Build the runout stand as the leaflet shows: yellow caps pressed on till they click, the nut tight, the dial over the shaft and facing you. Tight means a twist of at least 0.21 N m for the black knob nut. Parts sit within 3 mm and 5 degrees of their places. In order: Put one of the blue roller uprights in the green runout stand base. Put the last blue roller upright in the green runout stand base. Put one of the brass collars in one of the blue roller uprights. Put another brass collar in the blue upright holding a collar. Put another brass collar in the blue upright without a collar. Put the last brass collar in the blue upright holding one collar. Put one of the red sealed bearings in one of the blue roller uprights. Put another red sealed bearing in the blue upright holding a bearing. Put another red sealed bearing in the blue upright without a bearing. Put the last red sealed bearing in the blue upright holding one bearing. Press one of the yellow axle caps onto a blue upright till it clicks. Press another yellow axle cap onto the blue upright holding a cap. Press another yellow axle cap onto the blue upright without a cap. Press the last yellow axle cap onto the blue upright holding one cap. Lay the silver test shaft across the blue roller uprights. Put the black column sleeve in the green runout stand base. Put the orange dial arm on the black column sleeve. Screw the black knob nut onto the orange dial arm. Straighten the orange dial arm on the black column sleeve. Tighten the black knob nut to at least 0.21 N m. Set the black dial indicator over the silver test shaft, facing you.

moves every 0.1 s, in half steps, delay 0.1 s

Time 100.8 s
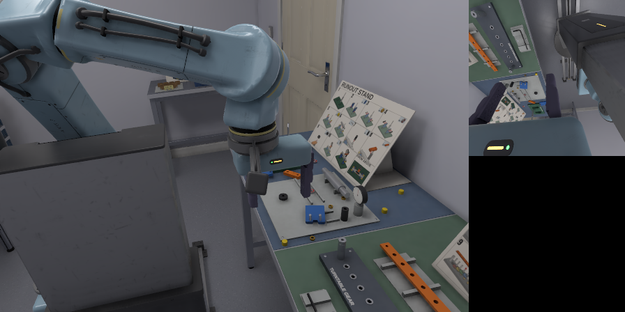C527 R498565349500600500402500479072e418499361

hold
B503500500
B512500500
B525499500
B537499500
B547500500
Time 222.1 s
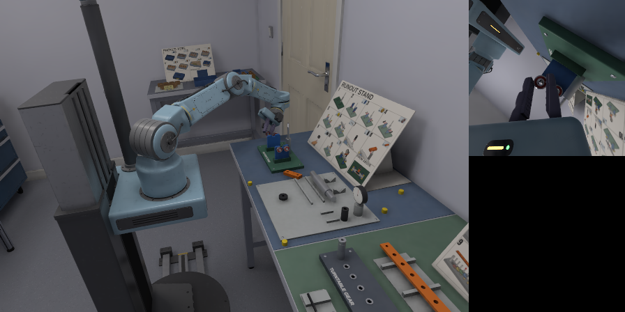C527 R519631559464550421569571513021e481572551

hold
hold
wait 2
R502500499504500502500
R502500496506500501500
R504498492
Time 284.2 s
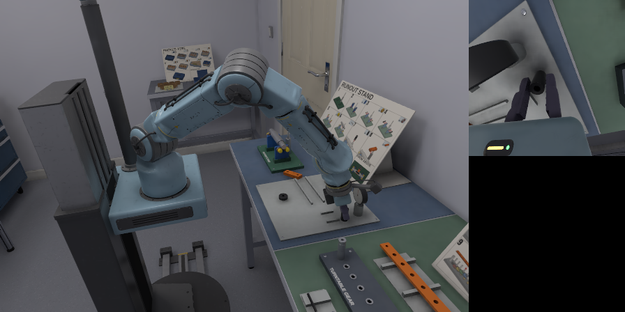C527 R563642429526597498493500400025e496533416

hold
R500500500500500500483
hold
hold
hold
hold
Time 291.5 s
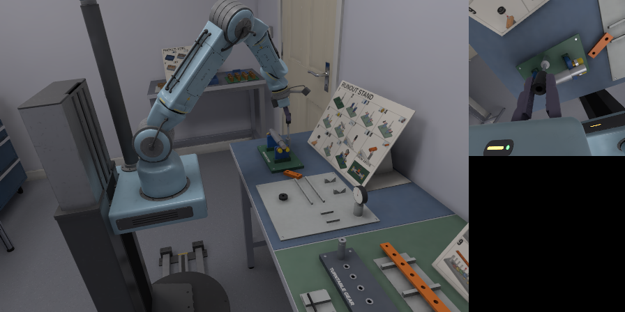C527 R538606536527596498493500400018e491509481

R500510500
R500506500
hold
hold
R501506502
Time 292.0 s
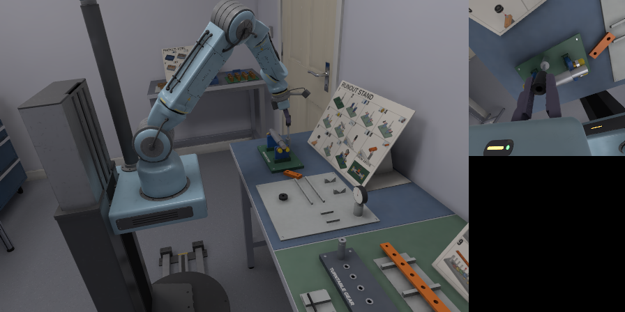C527 R538608536526596498492500400018e492510481

R501514502
R498524501
R497532500
R500536500
R503534500
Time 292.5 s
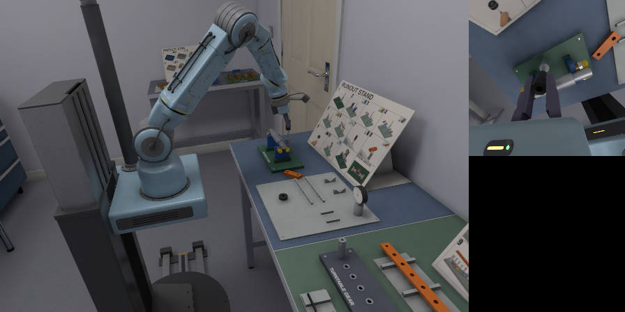C527 R538615536526596498492500400018e494512483

R501534502
R500534500
R501528502
R501520502
R501512502
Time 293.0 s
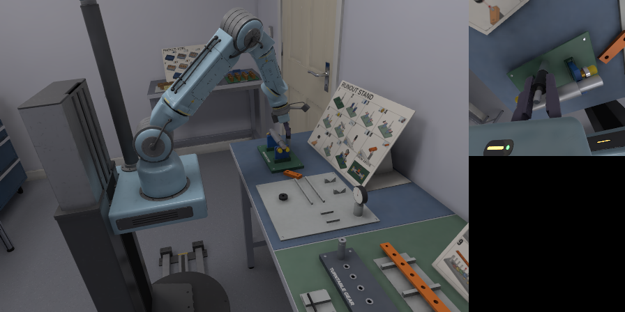C527 R538623536526596498492500400018e498516486

R501508502
hold
hold
R501500502
hold
hold
hold
R500500500
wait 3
R500500500500500500514
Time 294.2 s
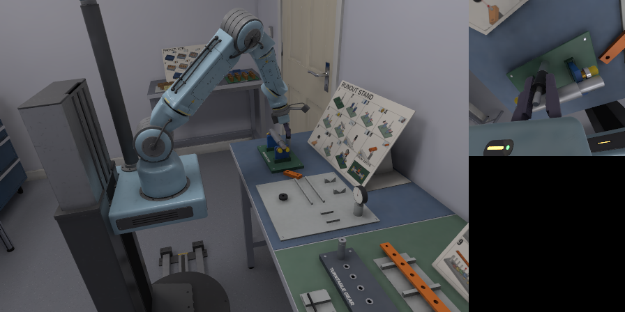C527 R538623536526596498493500400018e497516486

R500504500500500500506
R499506498
hold
hold
R499500498
R497498497
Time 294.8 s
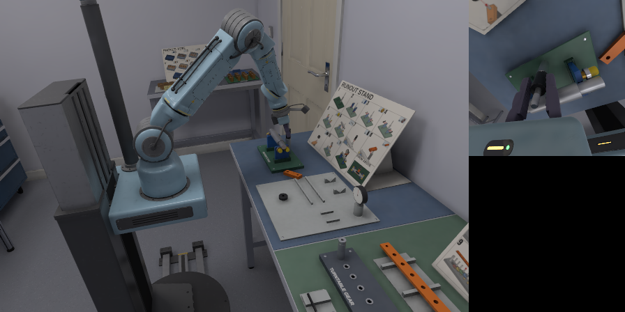C527 R538623536526596498493500400025e498516486

R497494497
R496488498
R494476499
R492464499
R489456499
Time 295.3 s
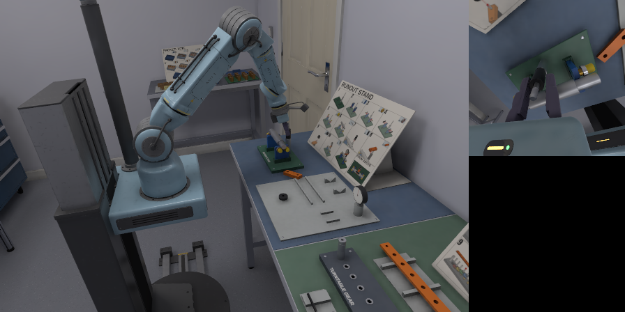C527 R537619536527596498493500400025e495513484

R483460496500502503500
R473474483501506504500
R462490464501514504500
R452506441504526507500
R449516422505536509505
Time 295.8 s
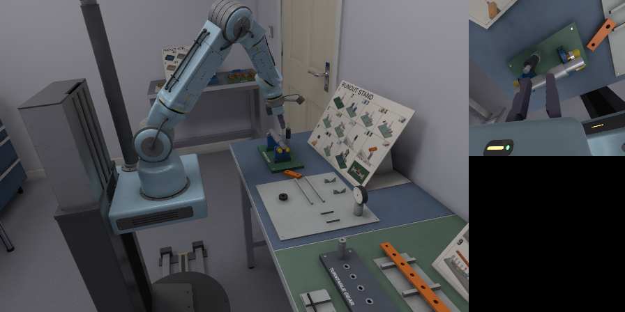C527 R529612530524597497485500401025e488506479

R463516404505546512500
R480514400503552516500
R503526402501552514500
R520544414500548513500
R538566436499538511500
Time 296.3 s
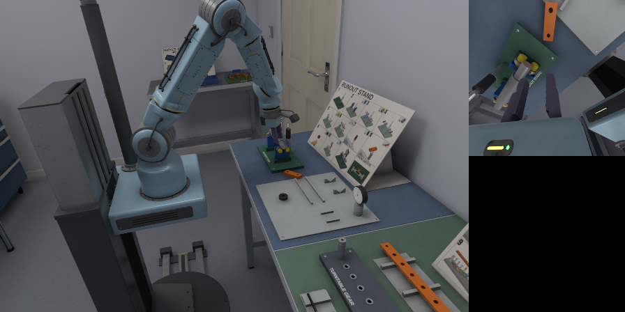C527 R525620503508599492441499420030e488505468

R547578454498530507500
R541574469498520504500
R529558482500514503500e546548496
R516540492e529532497
R507522496e514516501
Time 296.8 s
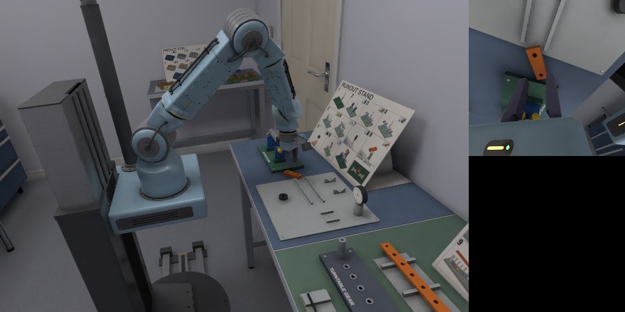C527 R533636495502600491427495432030e502518466

R503508500499500498500e505506503
R503504500
hold
hold
hold
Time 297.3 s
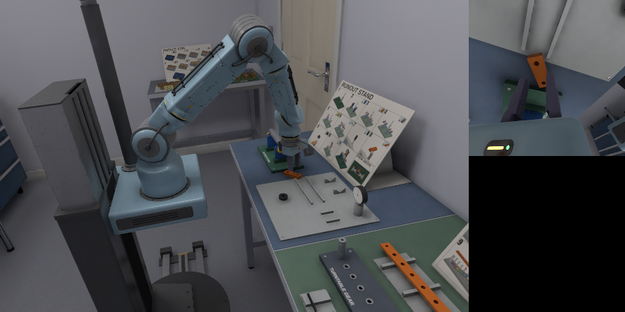C527 R534638495503599490427495432030e503519466

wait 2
R500504497
R500510497
R502520496
R503528495
R502528496502500499500
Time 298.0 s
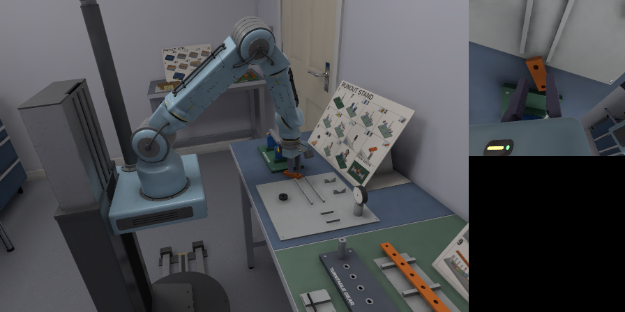C527 R535642494502599490427495432030e505522467

R500524497
R500516497
hold
R502502499
R500502500500500500482
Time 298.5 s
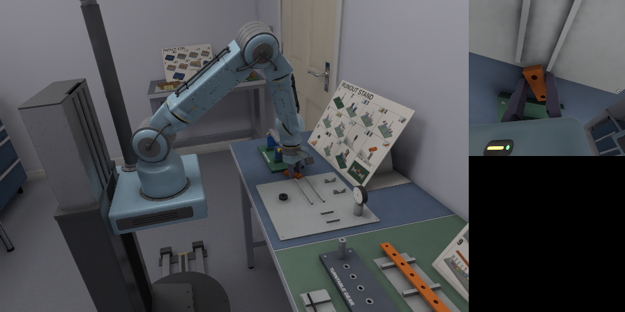C527 R535646494503600491427496432030e507524468

hold
hold
hold
hold
hold
R500494500
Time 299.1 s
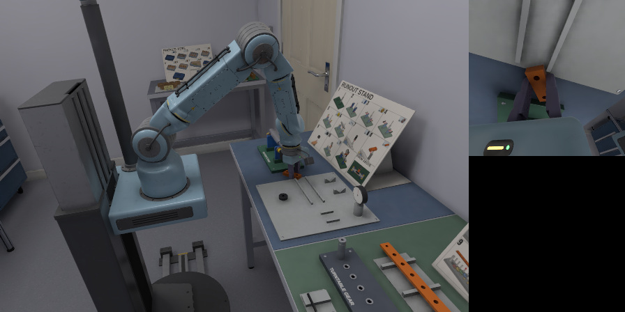C527 R535646494503600491427496432023e507524468

R498488501
R501470504500498500500
R502452509500494500500
R502428519501488502500
R500412528501480504500
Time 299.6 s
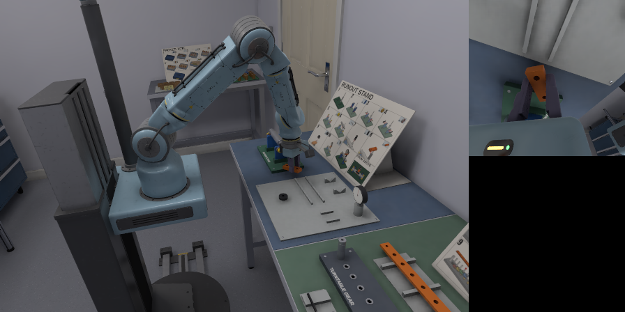C527 R535635496503600491430496428023e502518465

R502402540501474504500
R502402553503466503500
R501418571504454505500
R501438587505444506500
R499454597505440506500
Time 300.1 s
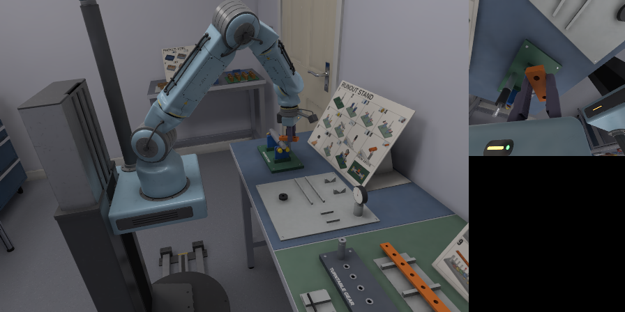C527 R535612512502600495462496408023e494510465

R494460600504436505500
R495468592505436503500
R498478577505444503500
R500494547505458503500
R502510522503474500500
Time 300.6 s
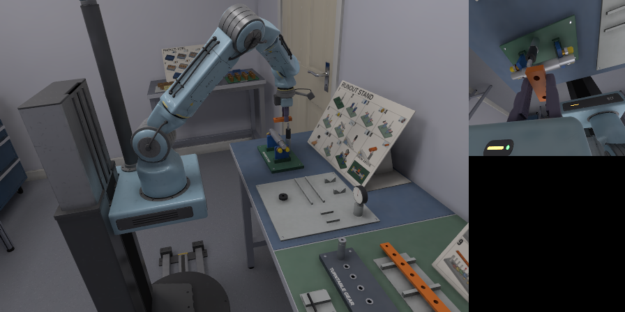C527 R534605534500600500514500401023e498515472

R504516505500488500500
R503514503
R500508503
hold
hold
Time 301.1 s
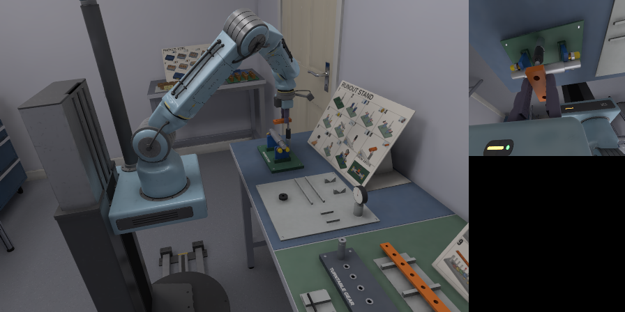C527 R535608535500600500519500402023e500516473

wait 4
R501502502
R503502503501500502500
R503504503
R501508502
R498510501
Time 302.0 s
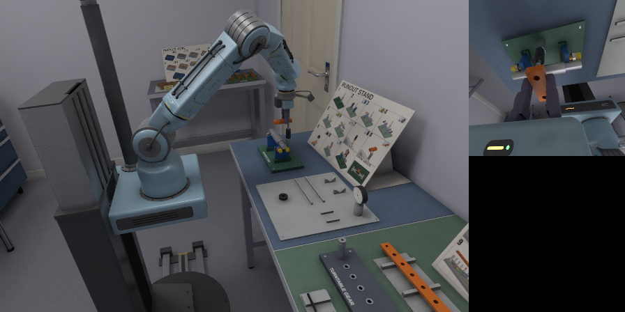C527 R535609535499600500519500402023e501517473

R498510501
R498510501
R498514501
R498514501
R498512501
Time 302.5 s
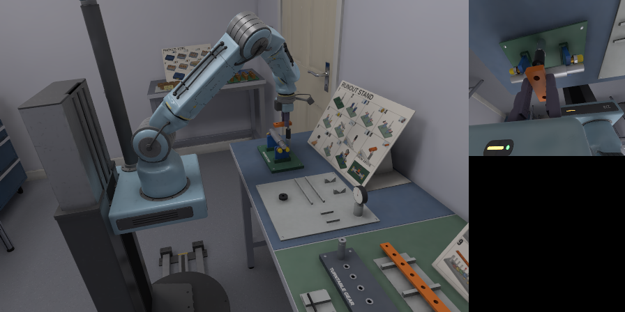C527 R535612535499600500519500402023e502519474

R498512501
R498512501
R498512501
R500512503
R500518503e512514498
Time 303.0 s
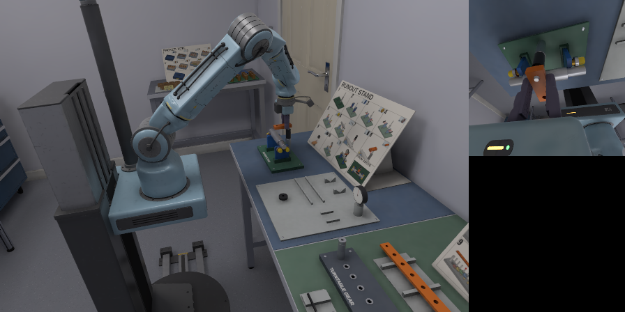C527 R535614535500600500519500402023e503520474

R501500502500500500500
hold
R498490501
hold
hold
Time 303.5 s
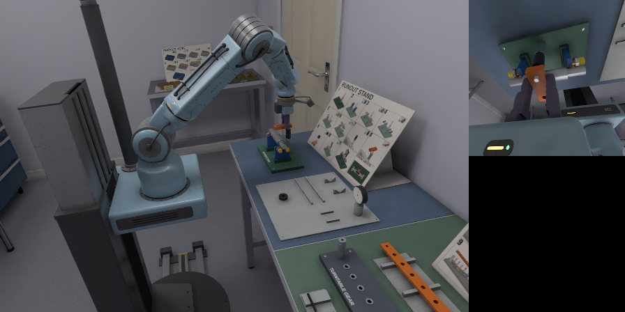C527 R535614535500600500519500402023e503520474

hold
hold
R500500503501500502500
R500502503
R500506503
R498510504
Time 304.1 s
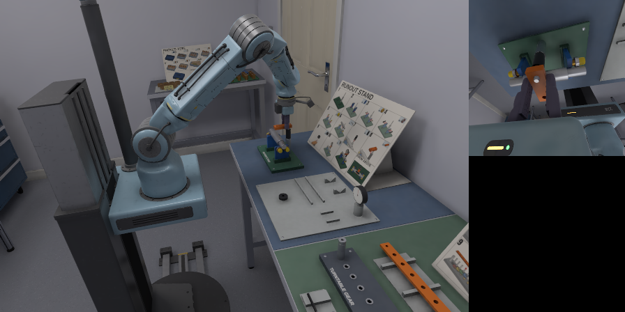C527 R535615535499600500518501402023e503520474

R497512503
R497510503
R500506503
hold
hold
R500500500500500500500
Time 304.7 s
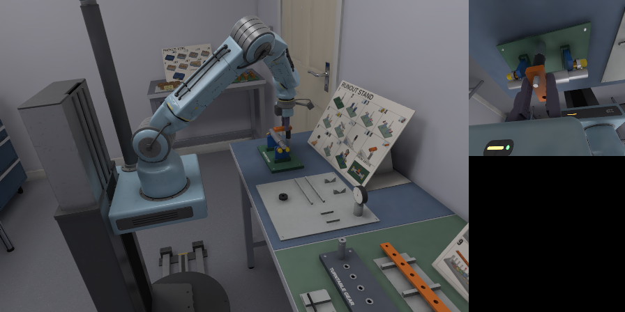C527 R535616535500600501518501402023e504521474

hold
hold
hold
R498500501500500500515
R498502501500500500506
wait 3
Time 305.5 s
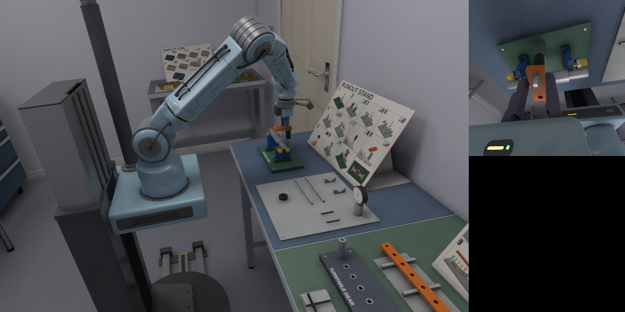C527 R535616535500600500518501402029e504521474

R502502499
R503500497
R502494499
R500484500
R500472500
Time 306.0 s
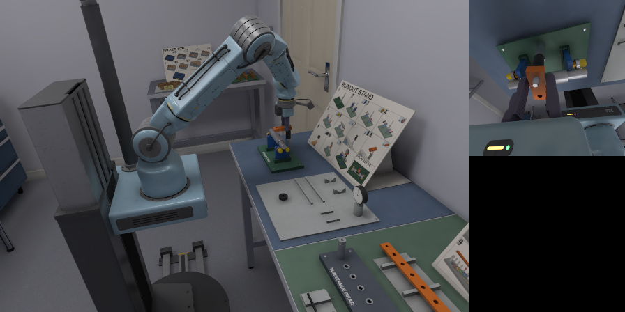C527 R535615535500600500518501402029e503521474

R497468490
R488470473
R477480449
R465494423
R456504402
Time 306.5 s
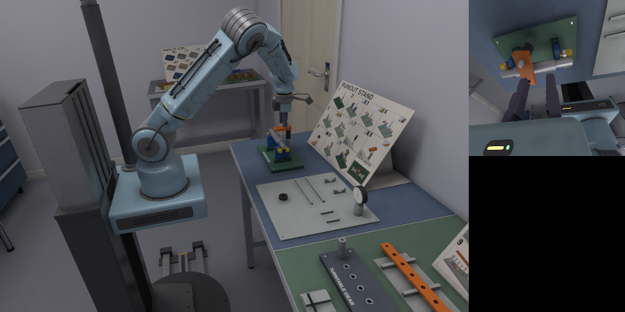C527 R530609525500600501518501402029e497513465

R452506394
R454508396
R455510395
R464518395498500501506
R481534394
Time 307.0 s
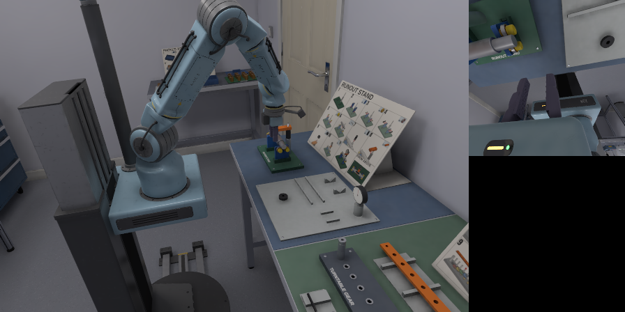C527 R518612496500600500518500402032e484504449

R500548396
R510560396500500500500
R513564399e519534441
R511562406
R509558413
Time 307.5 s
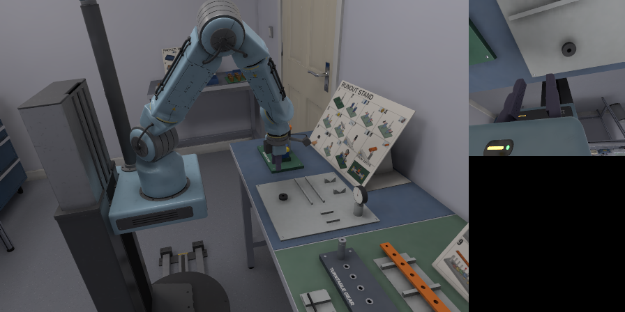C527 R520627469500600500518500402035e486511434

R510552433
R510542456
R506528479
R502516493
hold
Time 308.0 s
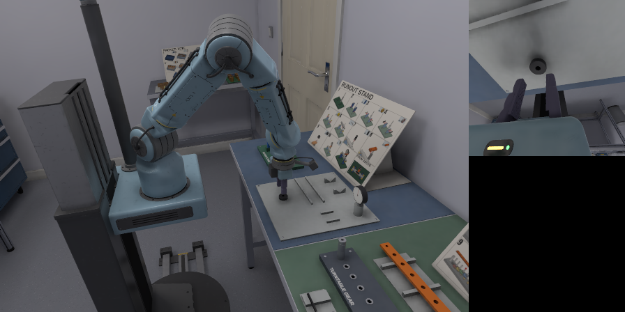C527 R522637458500600500518500402035e490517428

R503502500
hold
hold
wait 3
R500506500
R501512502
